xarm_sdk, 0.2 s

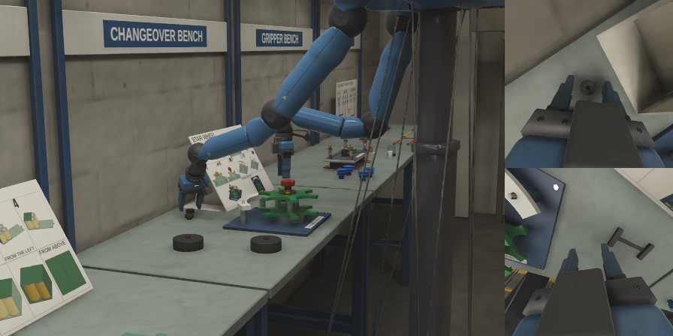R 457 -59 121, 0 0 -100, 73 -68 0, 46. L 680 213 32, 40 -25 -88, -52 -85 0, 55. Base. Camera -786 2050 571, 54 -82 -17, -84 -55 -1
right.set_servo_cartesian([457.1, -59.2, 121.4, -179.7, -0.1, 47.1])
right.set_gripper_position(413)
left.set_servo_cartesian([680.4, 212.8, 31.6, 179.8, -27.8, -31.5])
left.set_gripper_position(499)
base.move(0.0, 0.0, 0.0)

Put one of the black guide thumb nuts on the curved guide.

right.set_servo_cartesian([457.0, -59.2, 121.4, -179.7, -0.1, 47.1])
left.set_servo_cartesian([679.7, 212.3, 20.5, 179.8, -27.8, -31.5])
base.move(0.2, -0.1, 0.0)
